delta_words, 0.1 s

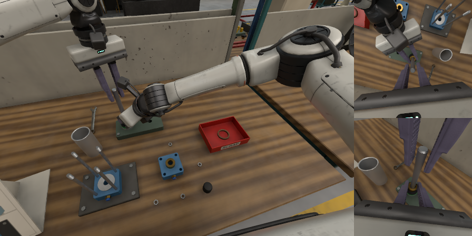R -201 418 382, -59 70 39, 55 0 83, 29. L -204 308 383, 0 100 0, -76 0 -65, 25. Base. Camera 495, 0 74 67, 100 0 0

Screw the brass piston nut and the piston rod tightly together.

R left 1 down 5 tipaway 0 close 20 L away 1 cw 28 B500500500
